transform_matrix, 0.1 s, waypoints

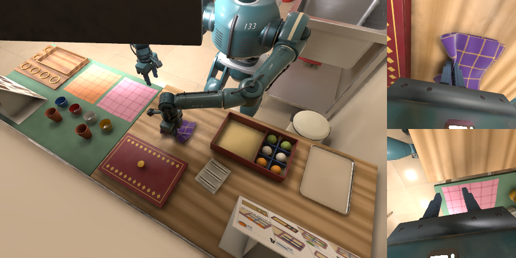R 361 -303 111, -1 0 -100, 100 7 -1, 50. L 526 -74 26, 1 1 -100, -99 -10 -1, 5. Base. Camera 860 268 785, -44 -31 -85, -51 86 -5
right matrix: -0.074 0.997 -0.008 0.361 0.997 0.074 -0.003 -0.303 -0.002 -0.008 -1.000 0.111; gripper: 0.050
left matrix: 0.102 -0.995 0.010 0.526 -0.995 -0.102 0.007 -0.074 -0.006 -0.011 -1.000 0.026; gripper: 0.005
base: 0.000 0.000 0.000

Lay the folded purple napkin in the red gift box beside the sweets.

right matrix: -0.074 0.997 -0.008 0.362 0.997 0.074 -0.003 -0.304 -0.003 -0.008 -1.000 0.110
left matrix: 0.099 -0.995 0.004 0.494 -0.995 -0.099 0.004 -0.078 -0.004 -0.005 -1.000 0.079; gripper: 0.000
